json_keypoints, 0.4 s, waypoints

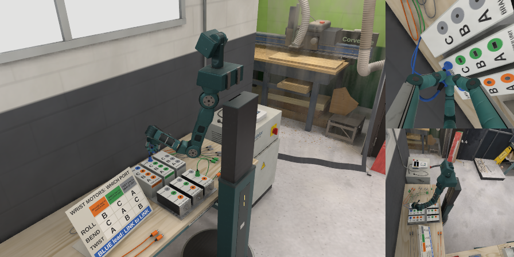R 449 100 215, 29 -11 -95, -41 88 -22, 7, tips 0 -17 151, -1 -1 147, -15 8 152. Base. Camera -778 1187 1252, 56 -68 -48, -78 -63 -2
{"arm": {"points": [414.1, 112.9, 329.2, 454.1, 88.3, 218.0, 443.2, 112.0, 212.0], "thumb": [0.0, -16.7, 151.4], "index": [-1.4, -0.8, 147.4], "middle": [-14.6, 8.4, 151.6]}, "base": [0.0, 0.0, 0.000]}

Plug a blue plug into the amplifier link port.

{"arm": {"points": [412.9, 177.6, 293.4, 468.7, 161.6, 187.8, 460.7, 179.2, 182.8], "thumb": [0.0, -1.7, 143.9], "index": [-12.6, -7.1, 138.6], "middle": [5.5, -3.1, 139.5]}, "base": [0.1, 0.0, 0.000]}
